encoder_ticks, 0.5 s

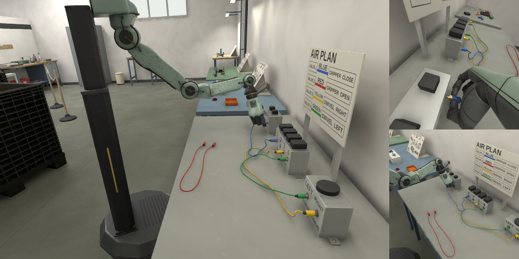R joints 14 40 59 -26 -91 116, 738 -258 848, 42 4 -91, -53 -80 -28, 0, tips 22 42 129, 28 68 131, 8 54 75, -14 51 67. Torso joints 638. Base. Camera -54 -1266 1343, 32 87 -38, 93 -36 -5
2211,2506,2717,1754,1010,3366,0,22,42,129,28,68,131,8,54,75,-14,51,67,638,0,0,2048

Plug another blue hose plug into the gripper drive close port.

2210,2508,2711,1751,1027,3367,0,28,68,112,30,43,113,8,54,75,-14,51,67,638,0,0,2048
